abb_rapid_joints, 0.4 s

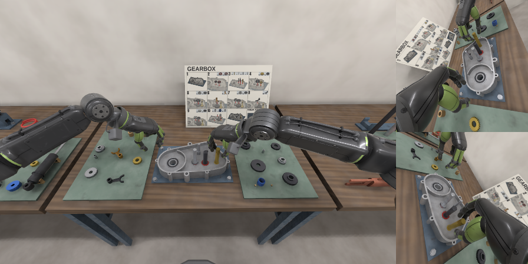R joints 79 45 -84 112 65 -54 26, 481 -75 92, 5 4 -100, 70 71 6, 30, tips 15 24 124, 24 69 126, 6 69 125, -10 40 66, -21 39 59. L joints 70 53 -67 102 89 -63 -15, 496 169 107, 0 0 -100, -51 86 0, 34, tips 15 -22 124, 24 -71 125, 6 -71 125, -10 -40 66, -22 -39 59. Torso joints 335. Base. Head 0 43. Camera 105 0 541, 73 0 -68, 0 -100 0
T_ROB_R: MoveAbsJ [78.6,44.9,-84.1,112.1,64.6,-53.8,26.3], vmax, fine, tool0;
T_ROB_R: g_MoveTo 29.7;
T_ROB_R: Set_thumb [15.2,24.4,124.4];
T_ROB_R: Set_index [23.6,69.1,125.6];
T_ROB_R: Set_middle [6.4,69.1,125.2];
T_ROB_R: Set_ring [-9.9,40.4,65.7];
T_ROB_R: Set_little [-21.0,38.8,58.8];
T_ROB_L: MoveAbsJ [69.9,52.6,-67.1,101.6,88.5,-62.9,-15.0], vmax, fine, tool0;
T_ROB_L: g_MoveTo 33.7;
T_ROB_L: Set_thumb [15.0,-22.5,124.2];
T_ROB_L: Set_index [24.1,-71.4,125.2];
T_ROB_L: Set_middle [6.5,-71.0,124.9];
T_ROB_L: Set_ring [-9.9,-40.3,65.8];
T_ROB_L: Set_little [-21.7,-38.6,59.3];
Set_torso [335.4];
Set_base [0.0,0.0,0.0];
Set_head [0.0,43.0];

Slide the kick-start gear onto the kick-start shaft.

T_ROB_R: MoveAbsJ [82.8,45.6,-82.7,112.3,69.9,-56.4,24.8], vmax, fine, tool0;
T_ROB_R: g_MoveTo 29.6;
T_ROB_R: Set_thumb [15.4,24.5,124.3];
T_ROB_R: Set_index [23.6,69.9,125.3];
T_ROB_R: Set_middle [6.6,69.0,125.1];
T_ROB_R: Set_ring [-10.0,40.5,65.8];
T_ROB_R: Set_little [-20.8,39.0,58.9];
T_ROB_L: MoveAbsJ [69.7,52.6,-67.2,101.6,88.4,-62.6,-15.1], vmax, fine, tool0;
T_ROB_L: g_MoveTo 33.8;
T_ROB_L: Set_thumb [15.0,-22.6,124.3];
T_ROB_L: Set_middle [6.4,-71.0,124.9];
T_ROB_L: Set_ring [-9.9,-40.2,65.4];
T_ROB_L: Set_little [-21.5,-38.6,59.3];
Set_torso [338.1];
Set_base [-0.2,-0.2,0.0];
Set_head [0.1,43.0];
